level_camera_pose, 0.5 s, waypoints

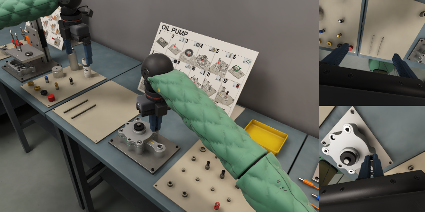R 1 535 588, -1 100 0, 90 1 43, 8. L -282 405 818, -1 100 0, 77 0 -64, 110. Base. Camera 1388, 2 61 79, 100 -3 0
R500634397499600500590501543008 L430601455499600500577500436110 B500500500

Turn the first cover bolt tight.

R500634397499600500600501510005 L430601455500600500577500436110 B499500500
